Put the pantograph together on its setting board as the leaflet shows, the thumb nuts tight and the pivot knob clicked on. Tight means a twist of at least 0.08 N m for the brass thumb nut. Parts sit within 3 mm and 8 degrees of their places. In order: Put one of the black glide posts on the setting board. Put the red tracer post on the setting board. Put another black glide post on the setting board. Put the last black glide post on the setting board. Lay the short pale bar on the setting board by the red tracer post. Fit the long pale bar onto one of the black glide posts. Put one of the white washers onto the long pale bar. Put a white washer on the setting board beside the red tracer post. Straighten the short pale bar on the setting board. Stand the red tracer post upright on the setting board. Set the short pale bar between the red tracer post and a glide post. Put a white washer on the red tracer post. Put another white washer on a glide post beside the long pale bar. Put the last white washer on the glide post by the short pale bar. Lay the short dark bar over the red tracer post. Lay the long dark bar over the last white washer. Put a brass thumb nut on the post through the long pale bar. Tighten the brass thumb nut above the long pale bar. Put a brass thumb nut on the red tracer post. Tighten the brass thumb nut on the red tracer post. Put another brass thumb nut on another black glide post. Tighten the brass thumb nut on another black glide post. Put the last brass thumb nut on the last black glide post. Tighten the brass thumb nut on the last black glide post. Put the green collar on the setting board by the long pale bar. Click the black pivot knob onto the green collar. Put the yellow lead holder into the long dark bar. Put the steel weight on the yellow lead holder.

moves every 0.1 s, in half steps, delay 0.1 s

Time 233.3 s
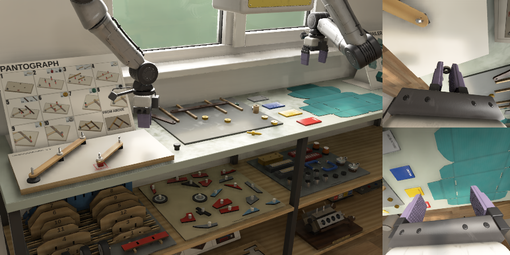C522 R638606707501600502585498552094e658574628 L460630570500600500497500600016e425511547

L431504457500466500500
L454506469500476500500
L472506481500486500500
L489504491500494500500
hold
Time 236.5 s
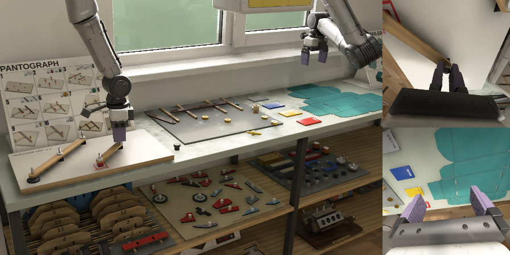C522 R638606707501600502585498552094e658574628 L446636560500600500474500597016e425511547

L500510500
L500514502
L500512502
L500508500
L500500498
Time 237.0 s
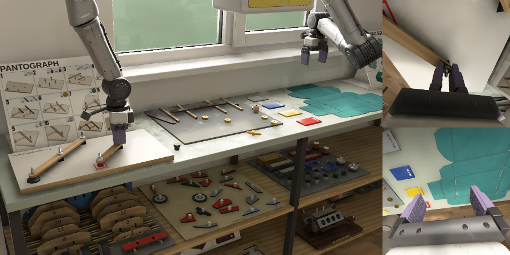C522 R638606707501600502585498552094e658574628 L446639560501600500474500597016e425514547

hold
hold
L500500500498500500515
L500500500498500500512
hold
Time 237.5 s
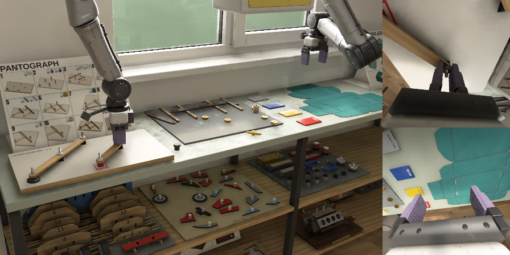C522 R638606707501600502585498552094e658574628 L446639560500600499474501597016e425514547

hold
hold
hold
hold
L500494500
L500484498
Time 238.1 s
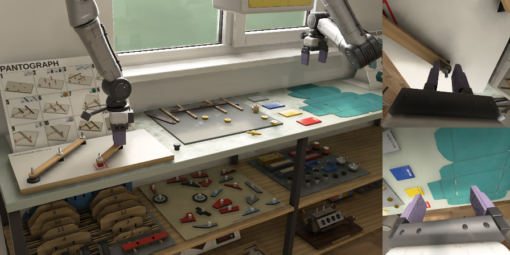C522 R638606707501600502585498552094e658574628 L446638560500600499474501597028e425513547

L500476498
L498474500
L499476506500496500500
L503482510502492500507
L511484523502480500500
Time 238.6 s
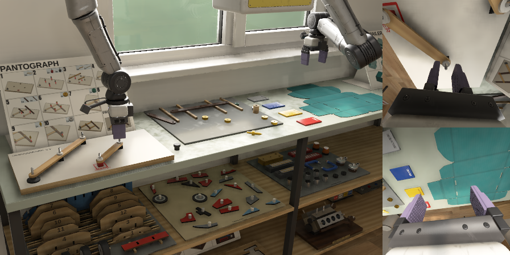C522 R638606707501600502585498552094e658574628 L446632561500600499471501596028e424508547

L516484540500466500500
L523484566500448500500
L531486583500434498500
L534490593500426498500
L532494595500422500500
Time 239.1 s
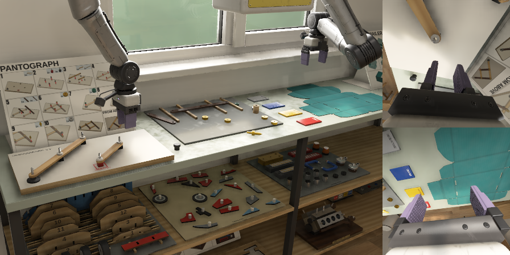C522 R638606707501600502585498552094e658574628 L453628578501600500430501571035e424511548

L533498597500422500500
L535502597500422500500
L537502597500420500500
L540502594500420500500
L538502594500420500500
